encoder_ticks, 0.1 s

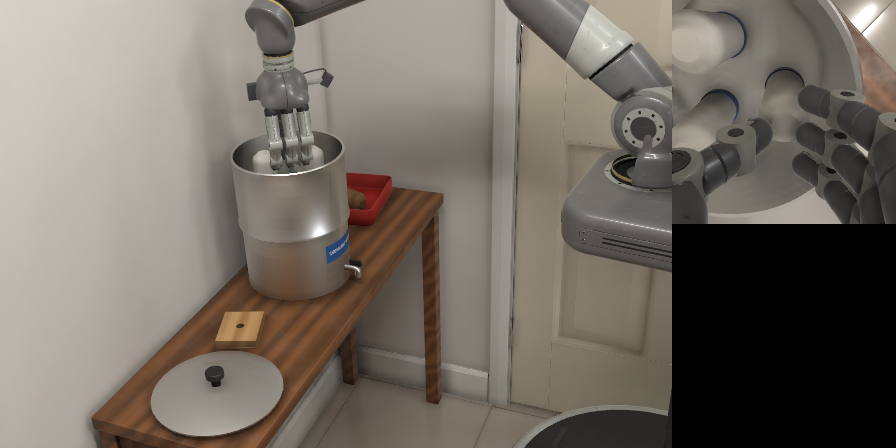R joints 3 45 28 68 -45 85 -136, 714 152 973, 0 0 -100, -72 69 0, 17, tips 0 -21 176, 30 19 178, 0 19 178, -30 19 179. Torso joints 704. Base. Camera -245 1401 1640, 50 -73 -47, -84 -53 -7
2081,2560,2368,2825,1535,3012,499,17,0,-21,176,30,19,178,0,19,178,-30,19,179,704,0,0,2048

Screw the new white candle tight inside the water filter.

2093,2566,2391,2826,1517,3013,358,17,0,-21,176,30,19,178,0,20,178,-30,19,178,704,0,0,2048
